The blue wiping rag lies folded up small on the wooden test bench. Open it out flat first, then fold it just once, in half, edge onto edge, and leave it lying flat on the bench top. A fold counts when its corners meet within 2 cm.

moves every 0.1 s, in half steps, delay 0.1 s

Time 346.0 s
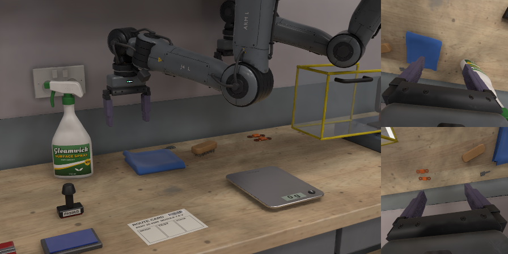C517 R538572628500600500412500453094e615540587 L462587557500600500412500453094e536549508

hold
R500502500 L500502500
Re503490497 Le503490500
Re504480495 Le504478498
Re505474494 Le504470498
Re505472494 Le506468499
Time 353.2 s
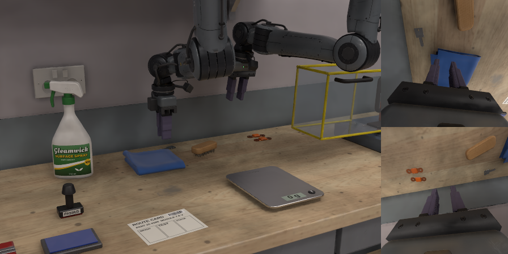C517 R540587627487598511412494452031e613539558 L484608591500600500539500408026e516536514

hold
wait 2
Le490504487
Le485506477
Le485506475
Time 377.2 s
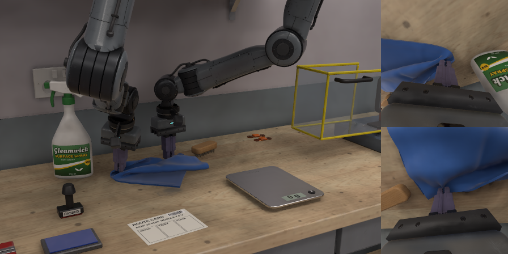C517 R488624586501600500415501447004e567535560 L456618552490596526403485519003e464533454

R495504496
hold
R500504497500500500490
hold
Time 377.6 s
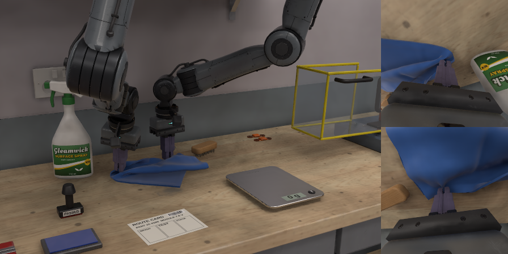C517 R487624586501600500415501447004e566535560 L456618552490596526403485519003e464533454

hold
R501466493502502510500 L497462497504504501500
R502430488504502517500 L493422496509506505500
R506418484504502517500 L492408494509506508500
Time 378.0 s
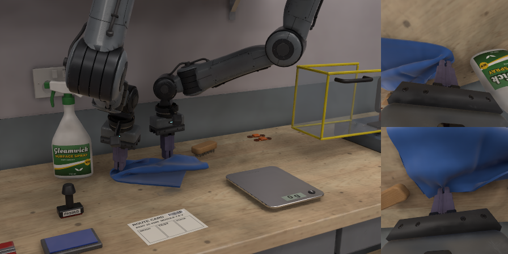C517 R487618585496600502415498447003e573537557 L455612552489595529404483520003e463531450

R503414487504502517500 L493410496509506508500
R504412485505504519500 L494416492509506508500
R507412479505504522500 L497422487509504508500
R509412474505502525500 L497426485509504508500
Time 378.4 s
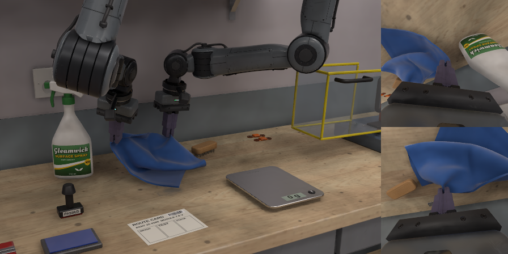C517 R488599581482598506415488449003e585538550 L454593550485592536406476523003e460527441

R509412474505502525500 L494428485508504509500
R509412474505502525500 L496430486508504509500
R506410477504502527500 L495430488511506509500
R504408483504504527500 L489426494510506510500
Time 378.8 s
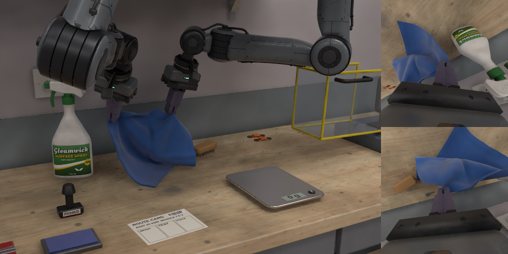C517 R490580576464593510418474449003e597538544 L453577547481588543408469524003e456520433

R498406490505504525500 L485420503508504512500
R493404502507502526500 L480414518510506510500
R489412507507502524500 L475418521510506510500e577546529
R495446503503502513500 L484452510e558538527
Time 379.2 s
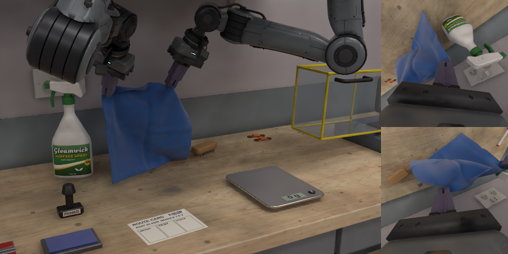C517 R489559574448584515423461449003e602537544 L449559549476583550412460525003e464524434

R497480503501502506500 Le518514512
L496498499499500502500e499502502
Le497500497
Le497500497
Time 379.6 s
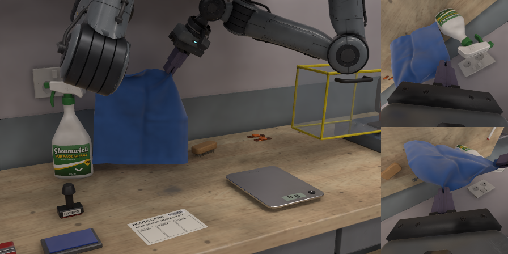C517 R488555575444581517424459450003e603537544 L448555549475582551413457525003e466526436

Le498500499
Le497500497
L500500500
hold
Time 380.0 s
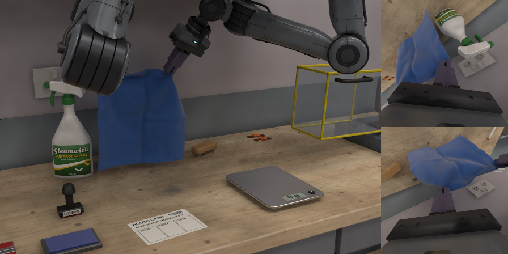C517 R488555575444581517424459450003e603537544 L448555549475582551413457525003e466526436

hold
hold
hold
hold
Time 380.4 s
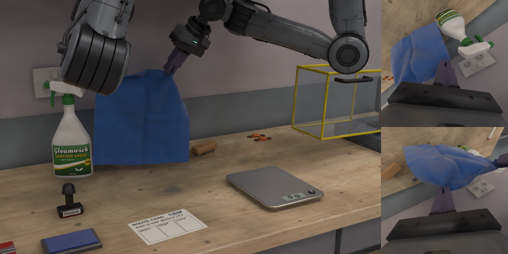C517 R488555575444582517424459450003e603537544 L448555549475582551413457525003e466526436

hold
hold
hold
hold
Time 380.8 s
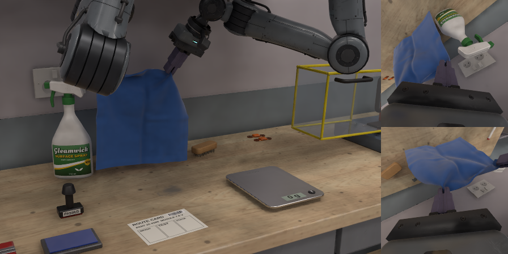C517 R488555575445582517424459450003e603537544 L448555549475582551413457525003e466526436

hold
hold
hold
hold
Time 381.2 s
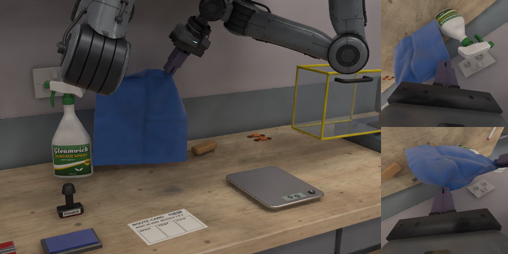C517 R488555575445582517424459450003e603537544 L448555549475582551413457525003e466526436

hold
hold
hold
hold
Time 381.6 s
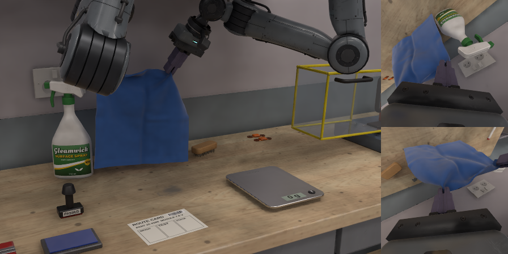C517 R488555575445582517424459450003e603537544 L448555549475582551413457525003e466526436

hold
hold
hold
hold
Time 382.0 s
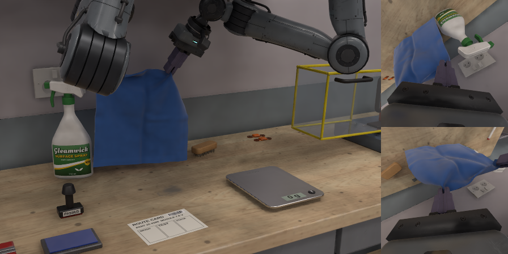C517 R488555575445582517424459450003e603537544 L448555549475582551413457525003e466526436

hold
hold
hold
hold
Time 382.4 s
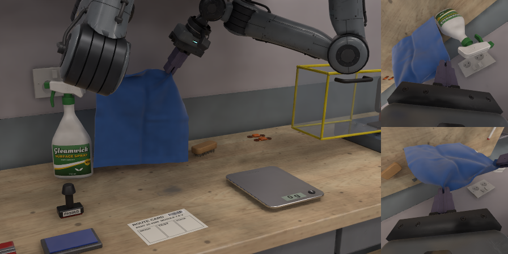C517 R488555575445582517424459450003e603537544 L448555549475582551413457525003e466526436

hold
hold
hold
hold
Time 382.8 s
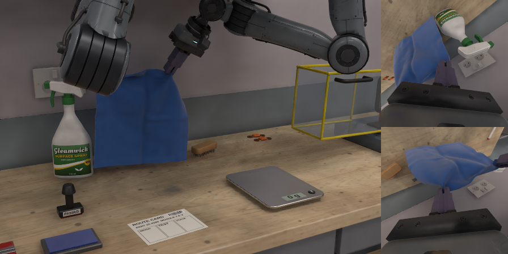C517 R488555575445582517424459450003e603537544 L448555549475582551413457525003e466526436

hold
hold
hold
hold
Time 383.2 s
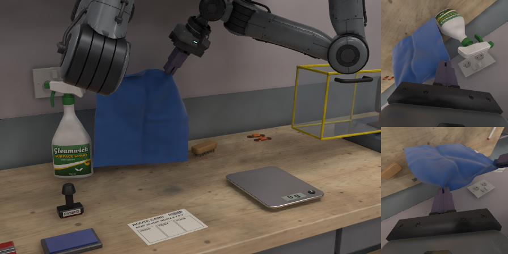C517 R488555575445582517424459450003e603537544 L448555549475582551413457525003e466526436

hold
hold
hold
hold
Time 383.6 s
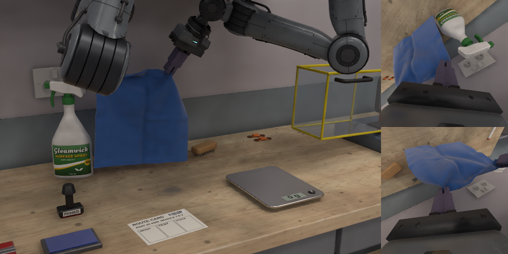C517 R488555575445582517424459450003e603537544 L448555549475582551413457525003e466526436

hold
hold
hold
hold
